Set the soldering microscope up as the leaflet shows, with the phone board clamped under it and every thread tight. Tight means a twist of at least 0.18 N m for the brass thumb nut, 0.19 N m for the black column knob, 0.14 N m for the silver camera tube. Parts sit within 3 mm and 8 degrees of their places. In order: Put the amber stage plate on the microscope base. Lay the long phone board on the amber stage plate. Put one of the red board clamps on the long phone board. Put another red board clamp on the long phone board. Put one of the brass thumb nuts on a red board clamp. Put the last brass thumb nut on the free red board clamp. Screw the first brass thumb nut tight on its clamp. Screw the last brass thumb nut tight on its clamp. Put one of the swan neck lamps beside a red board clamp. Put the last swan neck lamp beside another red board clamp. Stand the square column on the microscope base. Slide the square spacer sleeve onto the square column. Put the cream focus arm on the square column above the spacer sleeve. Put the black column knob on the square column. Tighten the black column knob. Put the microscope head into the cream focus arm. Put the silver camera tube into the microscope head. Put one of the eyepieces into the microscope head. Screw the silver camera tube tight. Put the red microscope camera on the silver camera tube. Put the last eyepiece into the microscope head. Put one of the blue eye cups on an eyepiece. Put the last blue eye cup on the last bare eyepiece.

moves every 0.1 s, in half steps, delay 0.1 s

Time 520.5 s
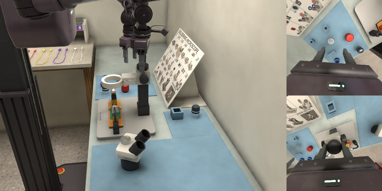C530 R502611491500600500481500402046e505522421 L485632567500600500439500420060e433533609

R498498497499530498500
R498498497499530498500
R498498497500522500500
R498498497500510500500
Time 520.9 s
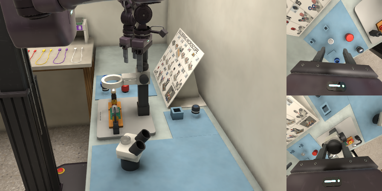C530 R501611491500600500462500407046e505523420 L485632567500600500439500420060e433533609

hold
hold
R499498498500518500500
R499498498500548500500
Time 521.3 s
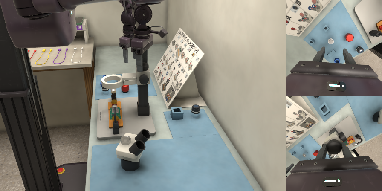C530 R501611491500600500452500412046e505523420 L485632567500600500439500420060e433533609

R498498497500566500500
R498498497500570500500
R499498498500572500500
R499498498500572500500
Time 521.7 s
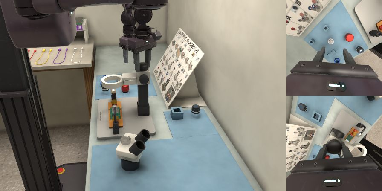C530 R501611491500600500417500444047e505527420 L485632567500600500439500420060e433533609

R498498497500572500500
R498498497499572498500
R498498497499572498500
R499498498500572500500
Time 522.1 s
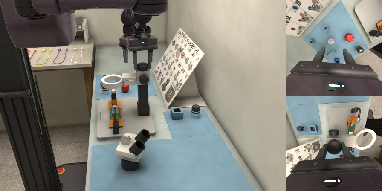C530 R501611491500600500400500503047e505530419 L485632567500600500439500420060e433533609

R499498498500572500500
R498498497500572500500
R498498497500572500500
R498498497499572498500
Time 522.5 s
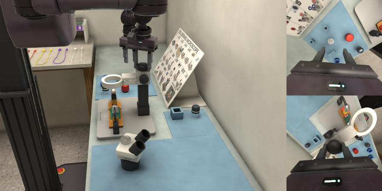C530 R501611491499600500417499556047e505530419 L485632567500600500439500420060e433533609

R498498497499572498500
R499498498500556500500
R499498498500526500500
hold
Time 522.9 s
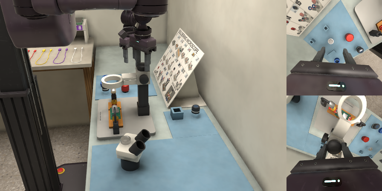C530 R501611491499600500439499579046e505530419 L485632567500600500439500420060e433533609

hold
R499498498500500500524
hold
hold
hold
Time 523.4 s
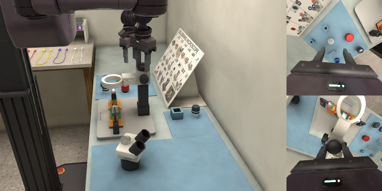C530 R502611491499600500439499579057e505530419 L485632567500600500439500420060e433533609

hold
hold
hold
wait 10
R498500497500486500500
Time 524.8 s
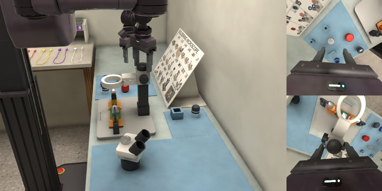C530 R502611491499600500438499578070e505530419 L485632567500600500439500420060e433533609

R498500497500462500500
R496498498500446500500
R496498498500440500500
R498498497500440500500
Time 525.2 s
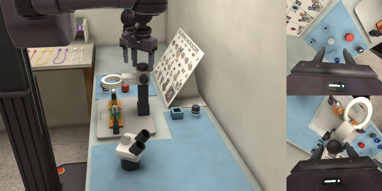C530 R501611491499600500415499552070e505529420 L485632567500600500439500420060e433533609

R499498496500440500500
R499500498500440500500
R499500498500440500500
R499498498500440500500
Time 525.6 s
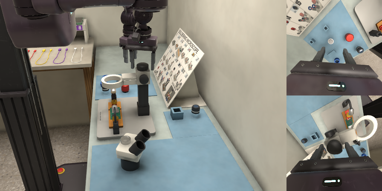C530 R502611491499600499400499502070e505527420 L485632567500600500439500420060e433533609

R498498497502440499500
R498498497502442499500
R498498497500442500500
R499500498500440500500
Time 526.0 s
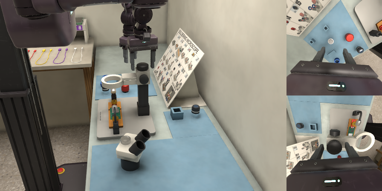C530 R501611491500600499410499457070e505525420 L485632567500600500439500420060e433533609

R499500498500440500500
R499498498500440500500
R498498497500440500500
R498498497500440500500
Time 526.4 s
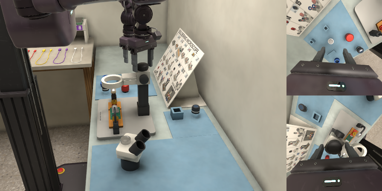C530 R502611491500600499434499425070e505523421 L485632567500600500439500420060e433533609

R499498498500440500500
R499498498500442500500
R498500497500442500500
R498500497500440500500
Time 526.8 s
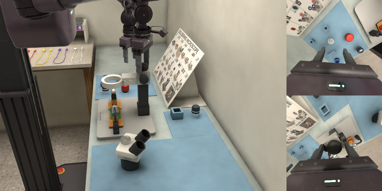C530 R502611491500600498480499402070e505521421 L485632567500600500439500420060e433533609

R497498499500440500500
R497498499502440499500
R498500497500440500500
R498498497500440500500
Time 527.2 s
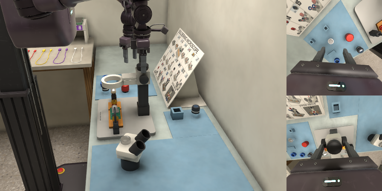C530 R501611491501600499527498404070e505518422 L485632567500600500439500420060e433533609

R499498498500440500500
R499498498500442500500
R499500498500456500500
R498500497500478500500
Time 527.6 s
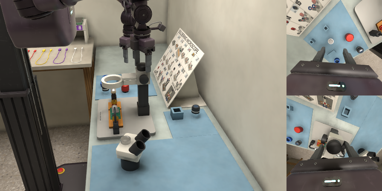C530 R501611491501600499559498419070e504516423 L485632567500600500439500420060e433533609

R498498497
hold
R499498498
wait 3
R499498498502500499493
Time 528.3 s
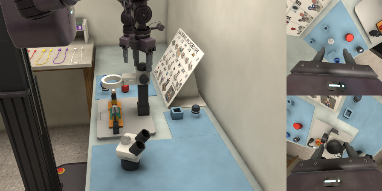C530 R502611491501600499561498421070e504516423 L485632567500600500439500420060e433533609

hold
hold
R498500497500500500504
R498500497500500500493
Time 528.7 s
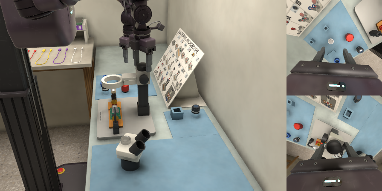C530 R502611491501600500561499421063e504516422 L485632567500600500439500420060e433533609

hold
hold
R499498498500500500504
R499498498500500500493
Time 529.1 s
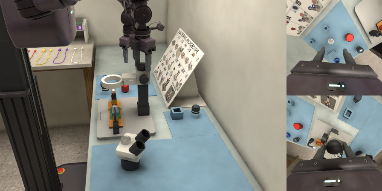C530 R502611491501600499561499421056e504516422 L485632567500600500439500420060e433533609

hold
hold
R496500498500500500493
hold
R499498498500500500493
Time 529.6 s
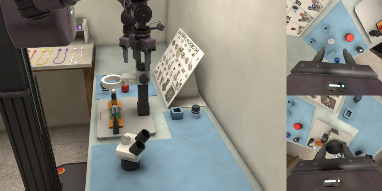C530 R501611491501600499561499421049e504516422 L485632567500600500439500420060e433533609

hold
hold
R498498497
R498498497500500500493
R498498497500500500504
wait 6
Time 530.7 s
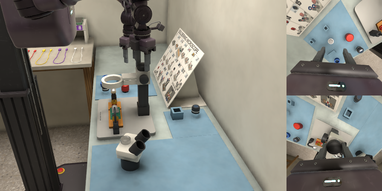C530 R502611491501600499561499421047e504516422 L485632567500600500439500420060e433533609

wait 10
R499498498500518500500
R499498498500550500500
R498498497502572499500
R498498497502578499500
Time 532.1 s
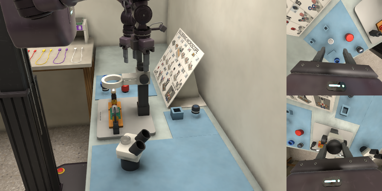C530 R502611491501600499525499403047e505519422 L485632567500600500439500420060e433533609

R498498497500576500500
R499498498500576500500
R499498498500578500500
R498498497500578500500
